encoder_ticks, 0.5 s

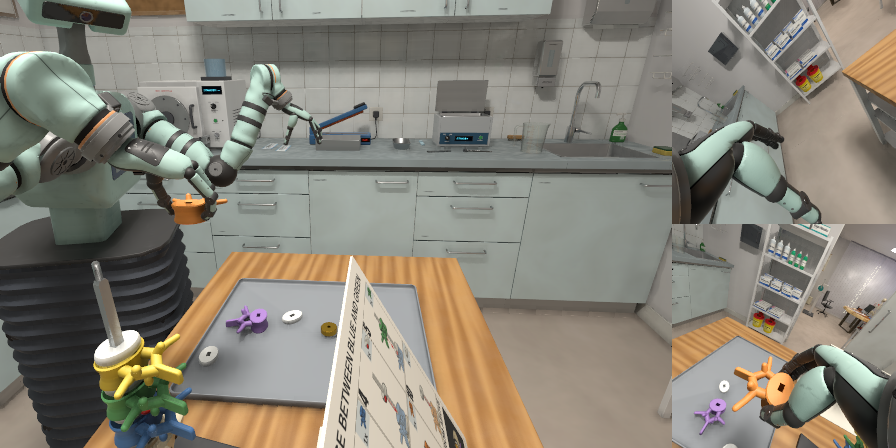R joints -29 69 66 125 120 -96 68, 312 -462 1131, 14 35 -93, 94 -33 2, 39, tips 13 13 105, 17 64 105, 3 64 105. L joints 64 -14 24 108 43 -160 55, 535 167 1108, 0 0 -100, -100 0 0, 81, tips 13 10 103, 18 -89 104, 3 -90 105. Torso joints 271. Base. Camera 417 -988 1305, 17 91 -37, 98 -19 -1
1715,2833,2794,3475,3414,950,2823,39,13,13,105,17,64,105,3,64,105,2780,1886,2327,3273,2540,230,2674,81,13,10,103,18,-89,104,3,-90,105,271,0,0,2048

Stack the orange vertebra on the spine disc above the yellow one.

1623,2858,2895,3491,3345,913,3050,24,14,27,103,17,54,103,4,59,104,2780,1886,2327,3273,2540,230,2674,81,13,10,103,18,-89,104,3,-90,105,271,0,0,2048
